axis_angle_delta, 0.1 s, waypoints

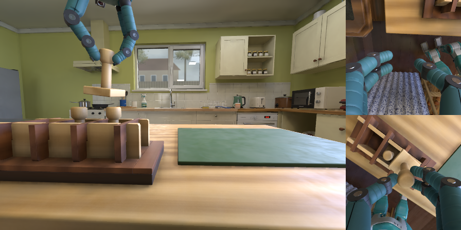R 456 -5 202, 16 5 -99, 28 -96 -1, 16, tips 0 -16 145, 12 18 147, -12 18 146. L 428 289 191, 0 0 -100, -41 -91 -1, 34, tips 0 26 145, 12 -25 147, -12 -25 147. Base. Head -21 4. Camera 181 -32 110, 93 -35 -8, -35 -94 0

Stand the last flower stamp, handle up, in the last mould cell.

right position: 1.2 3.5 0.3; rotation: 0.07 -0.47 0.88 2.4; gripper: 0.2; thumb: 0.0 1.1 -0.5; index: 0.0 -0.9 -0.3; middle: 0.0 -0.8 -0.3
left position: 0.0 0.0 -0.1; rotation: -0.78 0.63 -0.06 0.1; gripper: 3.4; thumb: 0.0 0.0 0.0; index: 0.0 0.0 0.0; middle: 0.0 -0.1 0.0
base: 0.0 0.0 -0.1
head: 0.2 0.0
